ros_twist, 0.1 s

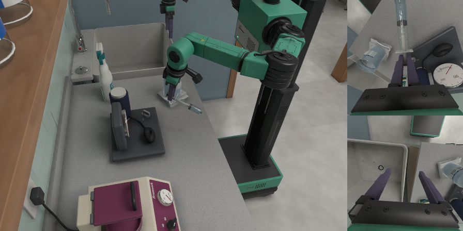R 419 -251 201, 0 -1 -100, 0 100 -1, 78. L 497 195 159, 9 -23 -97, 55 82 -15, 8. Camera 645 971 812, -14 -71 -69, -98 20 0

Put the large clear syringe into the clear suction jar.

right_twist: {linear: {x: 0.000, y: 0.000, z: 0.000}, angular: {x: 0.00, y: 0.00, z: 0.00}}
right_gripper: {position: 0.078}
left_twist: {linear: {x: -0.014, y: -0.114, z: 0.145}, angular: {x: -0.41, y: -0.38, z: -0.44}}
left_gripper: {position: 0.000}
